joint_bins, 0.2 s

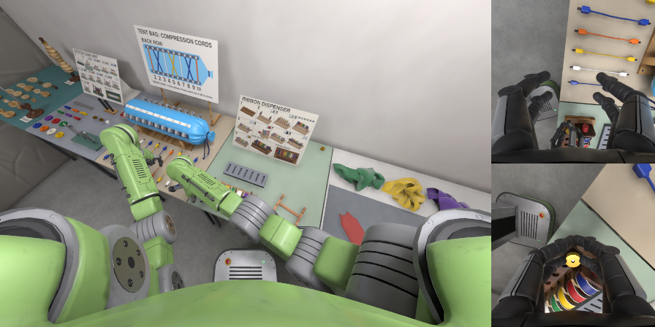R joints -53 20 43 25 34 -107 70, 397 227 68, 0 0 -100, 95 30 0, 0, tips 18 -4 146, 18 6 147, -18 17 146, -18 -18 146. L joints 28 -14 67 62 126 135 -96, 466 422 177, 10 12 -99, 96 -28 6, 69, tips 18 43 147, 18 -43 147, -18 -43 147, -18 43 147. Torso joints 799. Base. Head 0 57. Camera 102 3 812, 54 0 -84, 0 -100 0

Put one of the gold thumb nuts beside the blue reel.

129 130 129 123 128 131 155 0 128 128 128 128 128 128 128 128 128 128 128 128 128 128 128 128 128 128 128 141 128 128 128 128 128 128 128 128 128 128 128 128 128 128 128 128 128 128
